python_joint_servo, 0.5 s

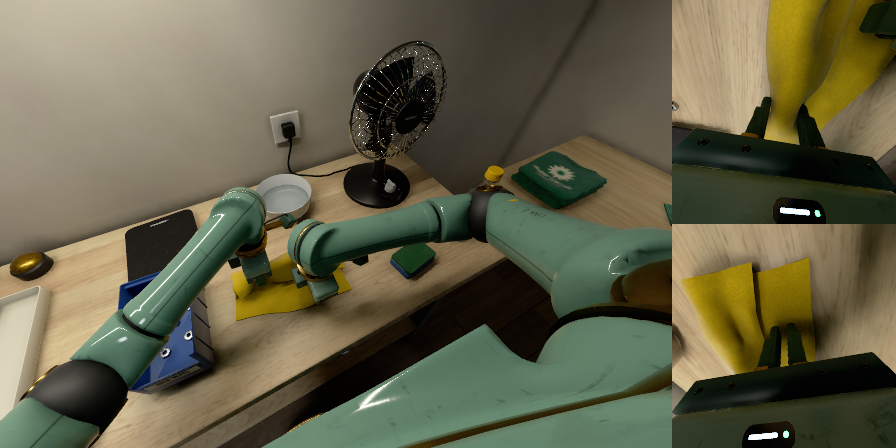R joints 57 33 -84 116 78 -107 26, 382 -105 19, 21 0 -98, -98 0 -21, 10. L joints 49 2 -58 84 83 -136 19, 451 2 40, 9 7 -99, -100 1 -9, 35. Torso joints 403. Base. Head -25 50. Camera 115 -33 555, 58 -27 -77, -42 -91 0
right.servo_j([0.992, 0.572, -1.459, 2.022, 1.363, -1.876, 0.445])
right.gripper.move(0.010)
left.servo_j([0.848, 0.028, -1.006, 1.458, 1.447, -2.367, 0.333])
left.gripper.move(0.035)
torso.move(0.403)
base.move(0.000, 0.000, 0.000)
head.move(-0.437, 0.871)

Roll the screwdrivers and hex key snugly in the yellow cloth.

right.servo_j([0.992, 0.569, -1.457, 2.003, 1.376, -1.869, 0.429])
right.gripper.move(0.016)
left.servo_j([0.848, 0.028, -1.006, 1.458, 1.447, -2.366, 0.332])
left.gripper.move(0.030)
